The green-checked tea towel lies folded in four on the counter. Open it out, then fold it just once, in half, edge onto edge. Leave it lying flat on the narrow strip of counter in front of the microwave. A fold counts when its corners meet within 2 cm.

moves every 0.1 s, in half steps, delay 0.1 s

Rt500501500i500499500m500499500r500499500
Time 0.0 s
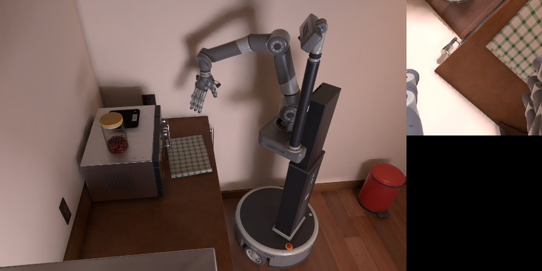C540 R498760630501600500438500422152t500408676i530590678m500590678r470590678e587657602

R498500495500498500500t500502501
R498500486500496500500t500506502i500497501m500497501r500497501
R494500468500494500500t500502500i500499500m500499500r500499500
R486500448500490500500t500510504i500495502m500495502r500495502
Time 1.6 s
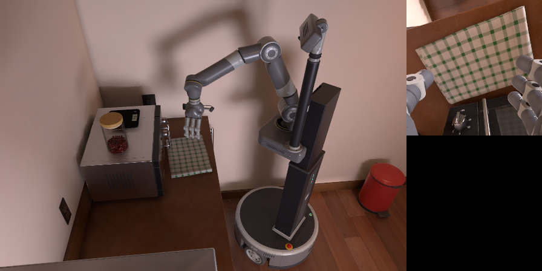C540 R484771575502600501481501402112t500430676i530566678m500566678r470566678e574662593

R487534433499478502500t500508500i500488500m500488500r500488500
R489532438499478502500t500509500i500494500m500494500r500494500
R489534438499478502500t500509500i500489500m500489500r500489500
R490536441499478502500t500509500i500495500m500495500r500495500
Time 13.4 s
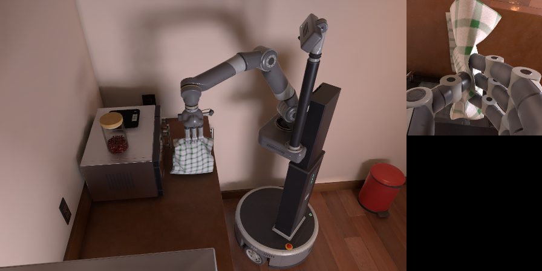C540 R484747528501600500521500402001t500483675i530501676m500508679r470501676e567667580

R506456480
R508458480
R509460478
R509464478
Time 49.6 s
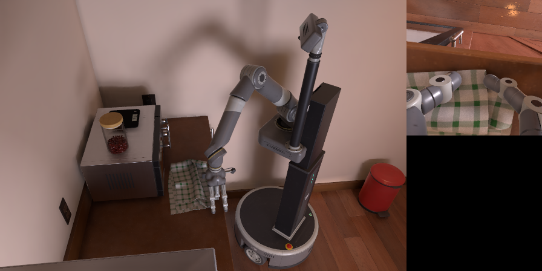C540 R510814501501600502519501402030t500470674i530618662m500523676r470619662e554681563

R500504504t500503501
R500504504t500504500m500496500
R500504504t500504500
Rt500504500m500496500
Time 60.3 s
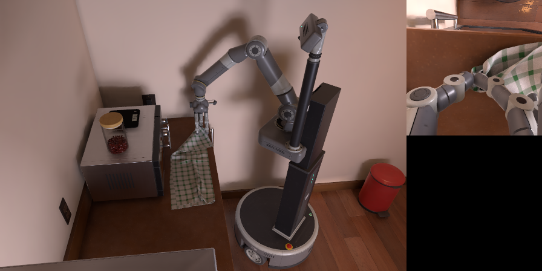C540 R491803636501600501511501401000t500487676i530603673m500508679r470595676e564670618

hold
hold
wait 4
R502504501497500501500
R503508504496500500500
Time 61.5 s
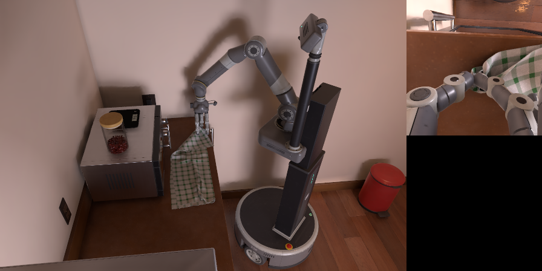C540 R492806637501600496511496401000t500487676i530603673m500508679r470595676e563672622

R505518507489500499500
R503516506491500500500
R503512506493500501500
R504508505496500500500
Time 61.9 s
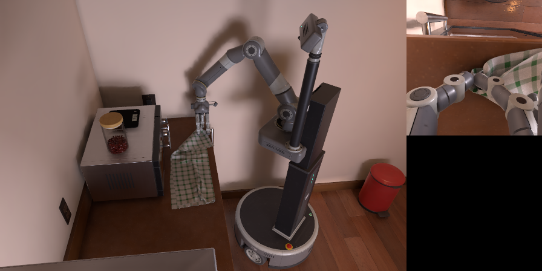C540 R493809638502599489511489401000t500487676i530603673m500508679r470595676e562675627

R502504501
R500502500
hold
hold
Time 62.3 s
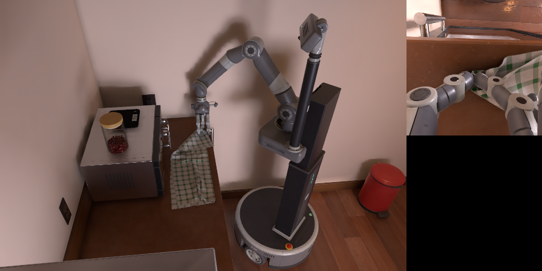C540 R494811638502599487511486402000t500487676i530603673m500508679r470595676e562676629

Ri500506496
Rt500504498m500493496r500507497
Rt500499499i500512492m500501498r500517491
Rt500496500i500519486m500506499r500522487
Rt500495500m500507500
Ri500510492m500507500r500515488
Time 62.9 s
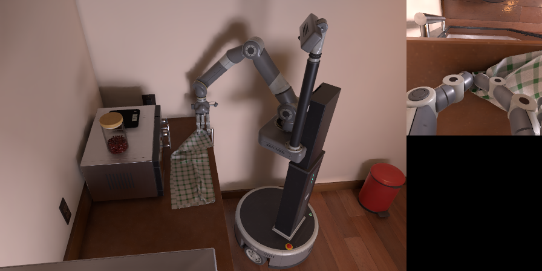C540 R494811639502599487511486402000t500486676i530612667m500510678r470609669e562676629

Ri500505496m500503500
Rt500499500i500504496
Rt500496500m500504500
Rt500495500i500504497m500505500
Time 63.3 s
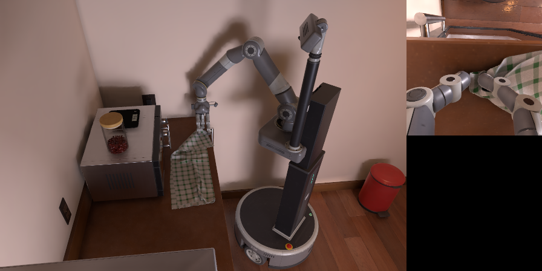C540 R494811639502599487511486402010t500482676i530622660m500516678r470624657e562676629

Ri500505496
Ri500504497
Rt500496500i500501499m500504500
Rt500494500m500506500
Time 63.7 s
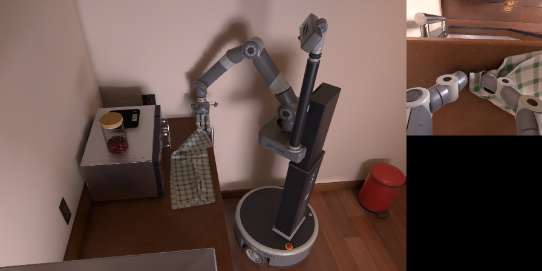C540 R494811638502599487511486402019t500478676i530625656m500520678r470624657e562676629

Rm500505500
hold
Rt500496500m500503500
Rt500495500m500505500
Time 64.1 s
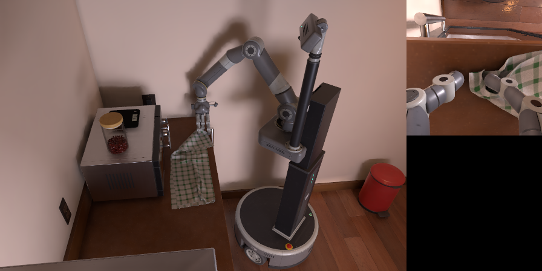C540 R494811639502599487511486402029t500473676i530625657m500525678r470624657e562676629

Rt500495500m500505500
hold
hold
hold
hold
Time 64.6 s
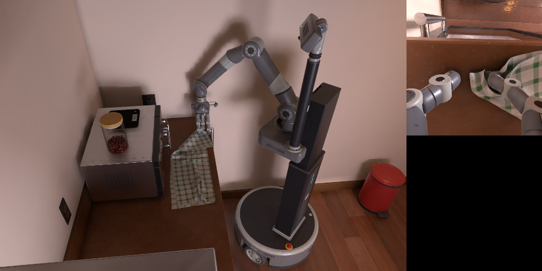C540 R494811638502599487511486402039t500468676i530625657m500530678r470624657e562676629

R500496500
R499490502
R499482502
R499474502502500501500
R499470502
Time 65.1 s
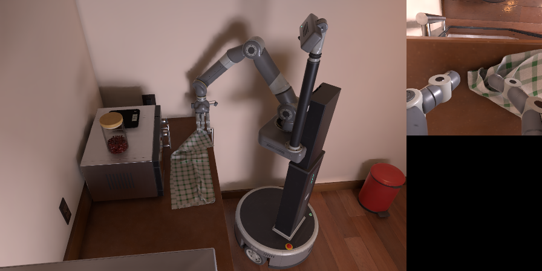C540 R494809639502599487511486402040t500467676i530625657m500530678r470624657e563675628

R502470501503500499500
R502470501504500500500
R501470498504500500500
R501472494
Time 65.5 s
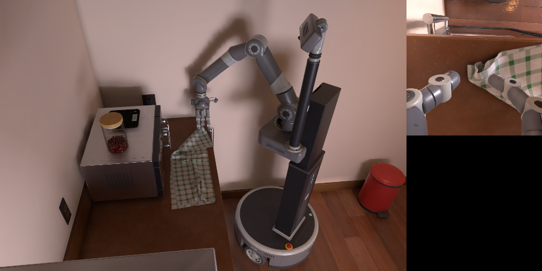C540 R494802639502599489511489401040t500467676i530625657m500530678r470624657e566672626

R501476489504500500500
R503476481504500500500
R503474472504500500500
R505476464506500501500
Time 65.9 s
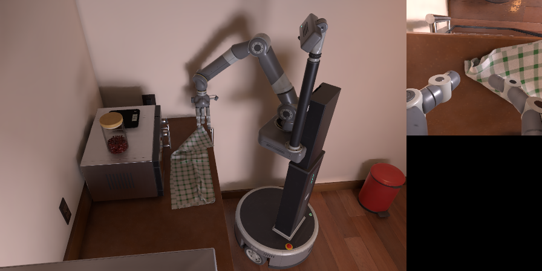C540 R494798637501600492511492401040t500467676i530625657m500530678r470624657e569669622

R505478460507500499500
R504478457505500498500
R503480459504500500500
R505484464504500500500
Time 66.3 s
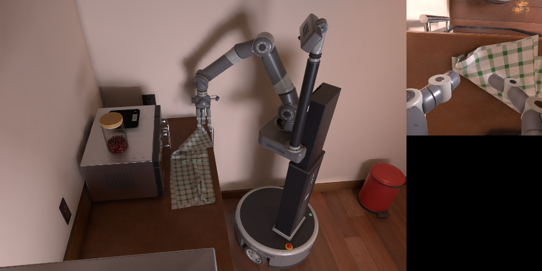C540 R495792628501600497511497401040t500467676i530625657m500530678r470624657e572665615

R503486468504500500500
R501488476
R501492485
R501496494500500500500
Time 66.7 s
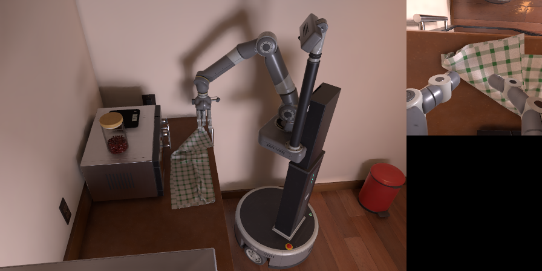C540 R495788621501600500511500401040t500467676i530625657m500530678r470624657e575663611

hold
hold
R504504493500498500500t500498500m500502500
R507508486500494500500
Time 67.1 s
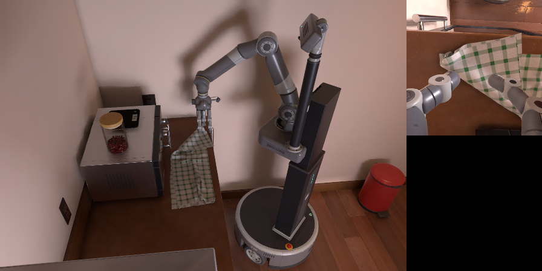C540 R495788620501600500511500401040t500467676i530625657m500530678r470624657e575663611

R511514474500492500500
R514520464500490500500
R517524455500486500500
R517524450500484500500e498498479
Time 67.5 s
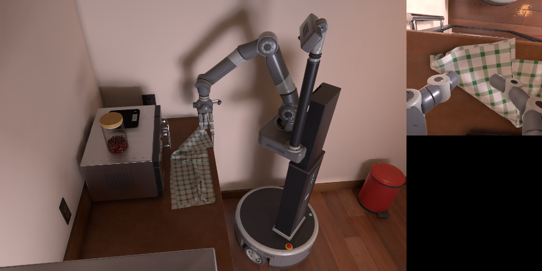C540 R497790616501600500516500401043t500466676i530625657m500532678r470624657e575662609

R515526449502486501500
R514530451502488501500
R513530462500488500500
R514526473498490499500
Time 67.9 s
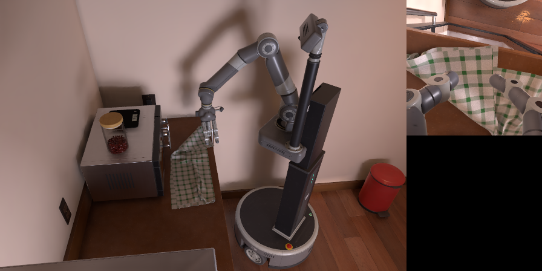C540 R501796605501600501526501404044t500465676i530625657m500532678r470624657e574662605

R509524482500494500500
R508526488500496500500
R505526491
R503526495500498500500
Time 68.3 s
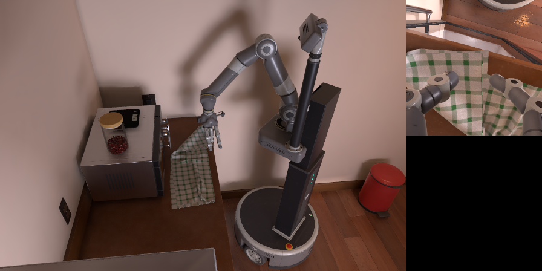C540 R504803600501600501533501406044t500465676i530625657m500532678r470624657e572663605

R503524495500498500500
R502520496500498500500
R501514498500498500500
R501510498
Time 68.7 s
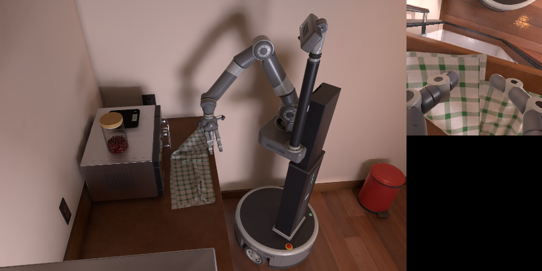C540 R504808598501600501534501406044t500465676i530625657m500532678r470624657e568665605

R501506498
hold
hold
R501500503
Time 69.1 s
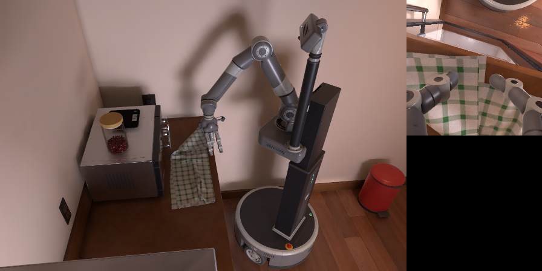C540 R504810598501600501535501406044t500465676i530625657m500532678r470624657e567666605

R501504503
R502508501
R500508500
R500506500
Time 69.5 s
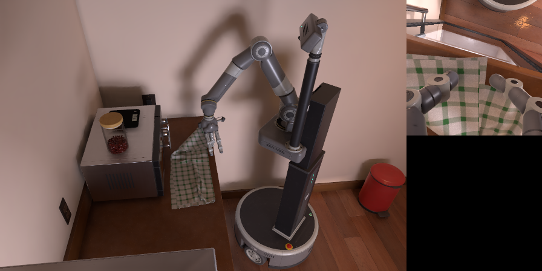C540 R504811598501600501535501406044t500465676i530625657m500532678r470624657e567666605

R500504500
R502504501
R502504501
R502504501
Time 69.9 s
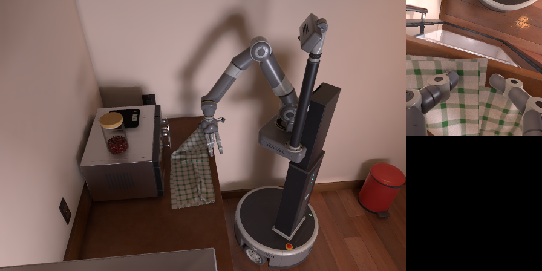C540 R504812598501600501535501406044t500465676i530625657m500532678r470624657e566667606

hold
R500502500
R500504500
R502504501
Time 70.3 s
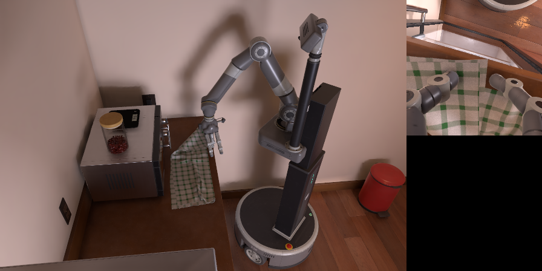C540 R504813598501600501535501406044t500465676i530625657m500532678r470624657e566667606

R502506501
hold
R500500500
hold
hold
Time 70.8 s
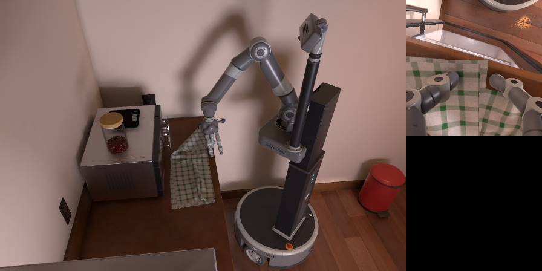C540 R504813599501600502535501406043t500466676i530625657m500532678r470624657e565667605

hold
Rt500499500
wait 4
R502502501
Rt500500499
R501502503t500503499i500497502m500495499r500498502
Rt500503500i500499500m500497500r500501500
R498502504t500501500i500499500r500499501
Rt500503500i500496504m500495499r500494505
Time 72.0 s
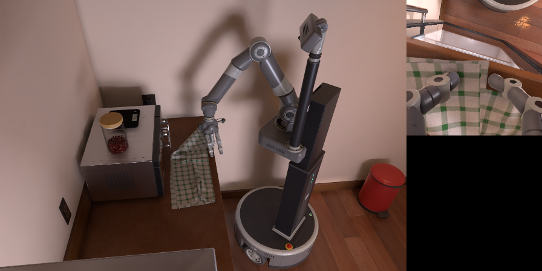C540 R505813599501600502535501406040t500467675i530623658m500530677r470624657e565667606

R498502504t500504500i500502499m500497500r500500499
Rt500501500i500501500r500501499
R501502503t500503500i500496503m500495499r500498502
R501502503t500503501i500501499m500496501r500502499
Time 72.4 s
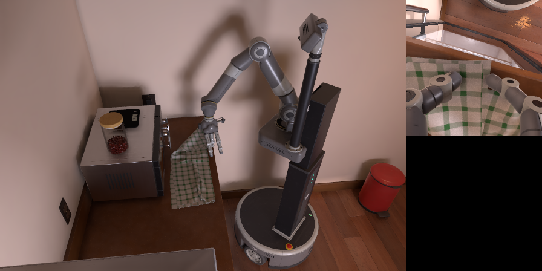C540 R504813600501600502535501406033t500470675i530624658m500527677r470623658e565667606

R498502504
Rt500503501m500497501
R499502502t500504500r500501499
R499502502t500504501m500496500
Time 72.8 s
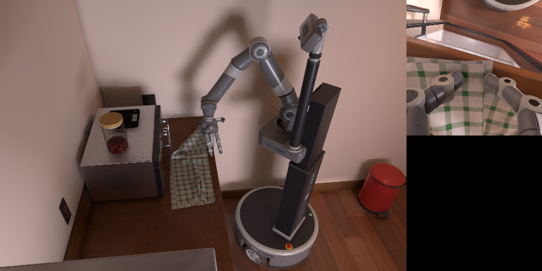C540 R504813600501600502535501406027t500473676i530624658m500523678r470625657e565667606

R501504503t500504500
R501504503t500504500m500496500
R501502503t500505500
Rt500505500m500495500
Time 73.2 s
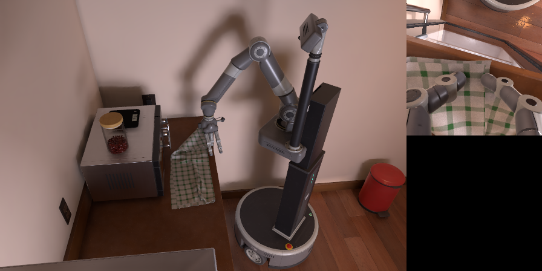C540 R504813601501600502535501406019t500476676i530624657m500519678r470625657e565667607

R499504502t500505500
R499504502t500505500m500495500
R501502503t500505500
R501502503t500501500m500496499
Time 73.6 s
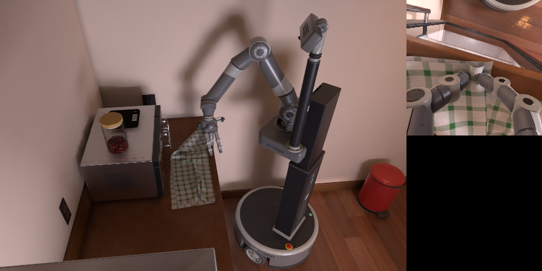C540 R504813602501600502535501406011t500481676i530624657m500515679r470625657e565667607

R501504503t500504498i500495504m500491496r500495504
R499504502t500505498i500493506m500491496r500493506
R499502502i500493506m500493498r500493506
Ri500492506r500492506
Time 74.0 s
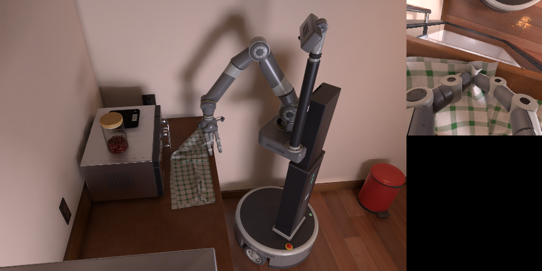C540 R504813602501600502535501406002t500484675i530622659m500509677r470622659e565668607

R500502500i500492506r500492506
Ri500492506r500492506
Ri500492505r500492505
Ri500493504r500493504
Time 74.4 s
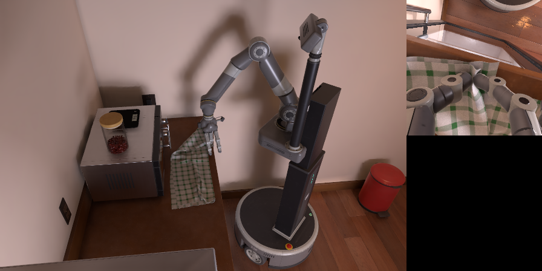C540 R503813602501600501535501406001t500485675i530613666m500509677r470613666e565668607

Rr500495503
Ri500495503r500494503
Ri500495503
hold
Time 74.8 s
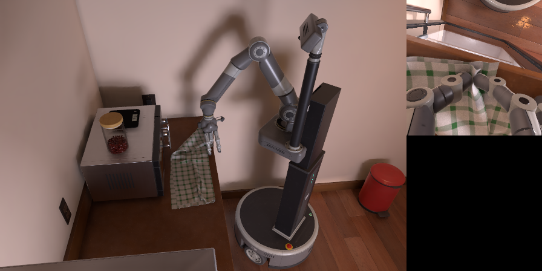C540 R503813602501600501535501406001t500485675i530605671m500509677r470605671e565668607

R500500500r500498501
R499496502
R496492503500498500500
R494480503500496500500i500499500
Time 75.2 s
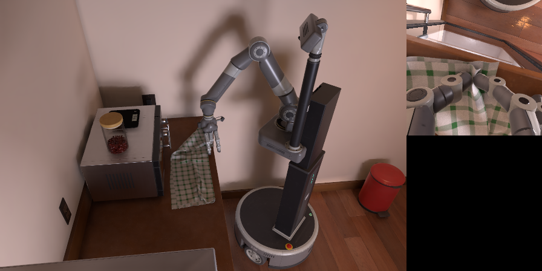C540 R503813602501600501535501406001t500484675i530601674m500508677r470601673e565667607

R492470507498494499500
R489464508498494499500
R486464509500494500500
R486464511500494500500
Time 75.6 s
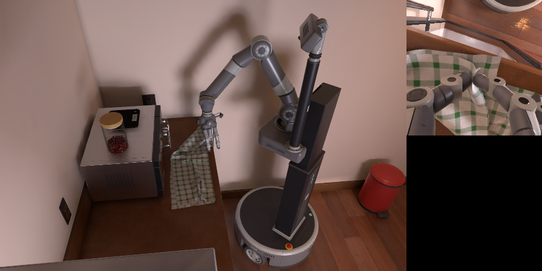C540 R502807604501600501538500408001t500484675i530600674m500508677r470600673e568666608

R484464510500492500500
R485466512500492500500
R484468514500492500500
R482474513498492499500
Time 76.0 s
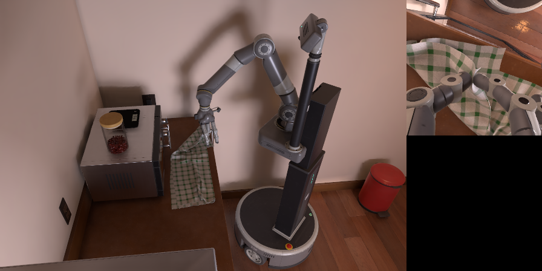C540 R498799606501600501544500410001t500484675i530600674m500508677r470600673e571664609

R479478514498492499500
R477480515500490500500
R475478514500488500500
R473480518500488500500
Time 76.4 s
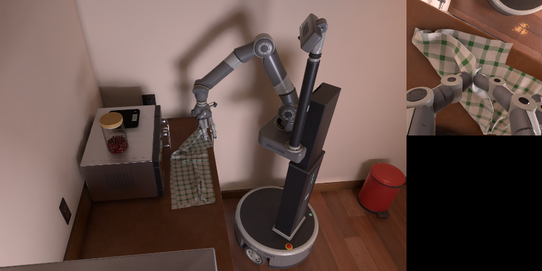C540 R494794610501600500550500413001t500484675i530600674m500508677r470600673e571665610

R468482522502486501500
R466480523500486500500
R464480522500486500500
R463480524500486500500
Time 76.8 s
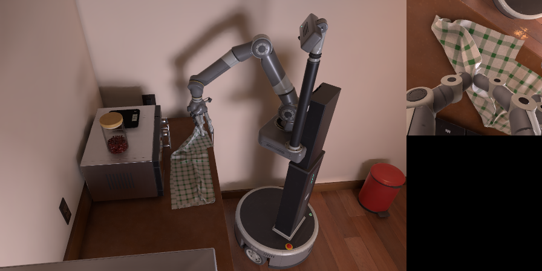C540 R487789614501600501559500419001t500485675i530600674m500509677r470600673e568667613

R465484525500486500500
R463486524502486501500
R462490521499486502500
R463494519499488502500
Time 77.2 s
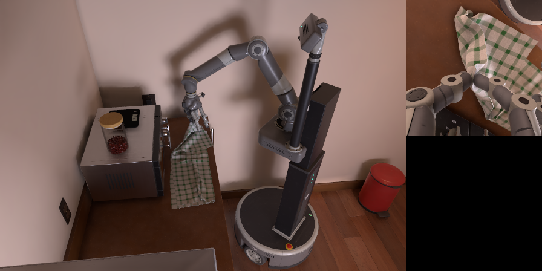C540 R479785620501600501567500426001t500485675i530600674m500509677r470600673e564670616

R467498521500490500500
R466502518502490501500
R465506516502490501500
R464512517500490500500
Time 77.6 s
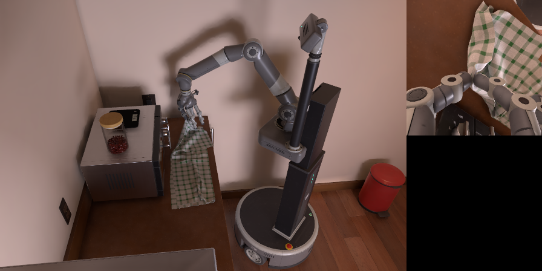C540 R471785624501600501573500432001t500485675i530600674m500509677r470600673e559674619

R463516519500490500500m500495498
R461520518501490503500
R461522514499490502500
R460526516500490500500
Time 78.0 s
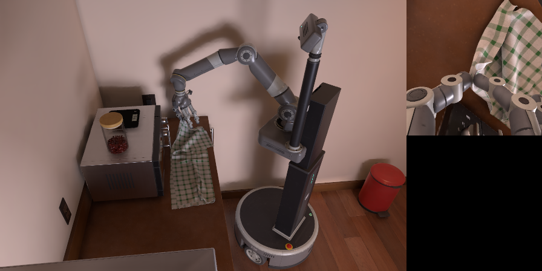C540 R463788628501600501579500438001t500485675i530600674m500509677r470600673e552681622

R460530517502490501500
R462532516501490503500
R464532517501492503500
R467532517500492500500
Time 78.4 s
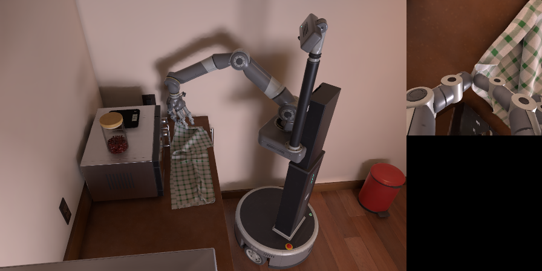C540 R454795632501600501583500445001t500485675i530600674m500509677r470600673e544690624

R467532512500492500500e474546520
R469528509501492503500e481548533
R472524510501494503500e484550535
R477520510499496502500e486546531
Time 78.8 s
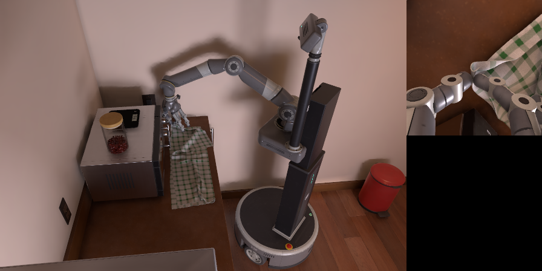C540 R447801634501600501586499449001t500485675i530600674m500509677r470600673e538701628

R480518508500496500500e489538526
R488514505
R493508505e498516512
R496502503501500503500
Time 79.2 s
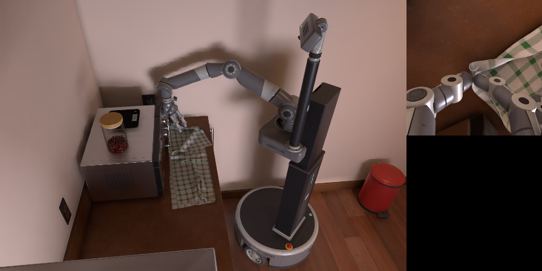C540 R443806637501600501588499452001t500485675i530600674m500509677r470600673e535710633

R499500502
hold
hold
hold
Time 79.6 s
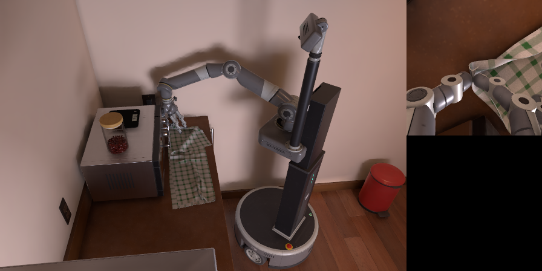C540 R442806637500600501588500452001t500485675i530600674m500509677r470600673e535710635

hold
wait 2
R502504501
R501510503
R500518504498500499500
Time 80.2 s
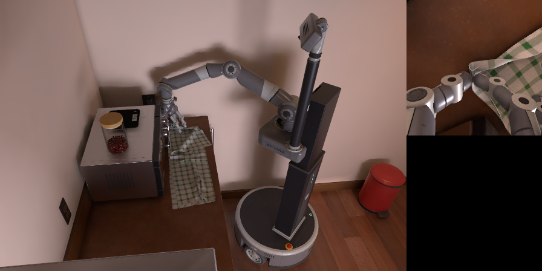C540 R442807637500600501588500452001t500485675i530600674m500509677r470600673e535710635

R497522505
R497522505
R498518504
R499514502
